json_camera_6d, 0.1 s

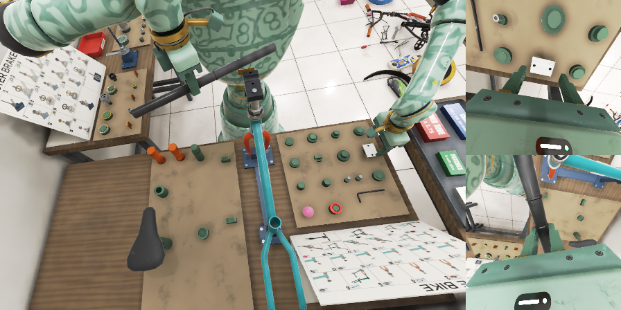R -96 -165 508, 12 43 89, 47 77 -43, 21. L 502 -39 749, 12 42 90, -11 -89 44, 66. Base. Camera 787, -13 -43 -90
{"right": {"position": [-0.096, -0.165, 0.508], "rotation": [0.876, -0.470, 0.107, 0.466, 0.770, -0.435], "gripper": 0.021}, "left": {"position": [0.502, -0.039, 0.749], "rotation": [-0.986, 0.150, 0.065, -0.107, -0.893, 0.437], "gripper": 0.066}, "base": [0.000, 0.000, 0.000]}

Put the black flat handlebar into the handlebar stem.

{"right": {"position": [-0.052, -0.187, 0.505], "rotation": [0.937, -0.348, 0.033, 0.326, 0.837, -0.440], "gripper": 0.000}, "left": {"position": [0.502, -0.038, 0.749], "rotation": [-0.987, 0.150, 0.065, -0.107, -0.893, 0.437], "gripper": 0.066}, "base": [0.000, 0.000, 0.000]}
